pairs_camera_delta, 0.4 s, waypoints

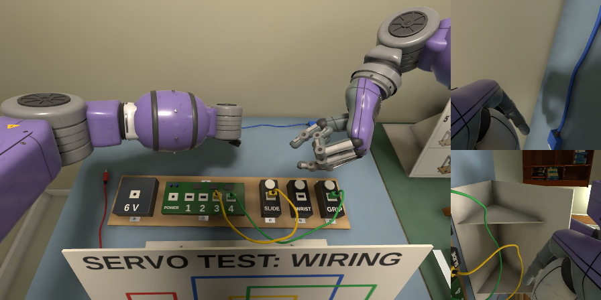R 133 5 356, -81 38 45, 11 85 -51, 14, tips 15 27 124, 15 67 125, 6 43 74, -10 40 66. L -150 -66 593, -77 40 50, 10 85 -52, 14, tips 15 -26 124, 15 -67 125, 6 -44 74, -10 -40 66. Base. Head 0 59. Camera 1341, 0 -52 -86

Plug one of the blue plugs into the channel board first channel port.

R: position x=+0 y=+0 z=+0 rotation rx=-0.3 ry=+0.2 rz=+1.8 grip=+1 thumb thumb_x=+0 thumb_y=-1 thumb_z=+0 index index_x=+0 index_y=+0 index_z=+0 middle middle_x=+0 middle_y=+0 middle_z=+0 ring ring_x=+0 ring_y=+0 ring_z=+0 | L: position x=-1 y=+19 z=+32 rotation rx=+0.0 ry=+1.0 rz=+0.6 thumb thumb_x=+0 thumb_y=-1 thumb_z=+0 index index_x=-1 index_y=+0 index_z=+0 middle middle_x=+0 middle_y=+0 middle_z=+0 ring ring_x=+0 ring_y=+0 ring_z=+0 | base forward=+0 left=+0 turn_left=+0.0
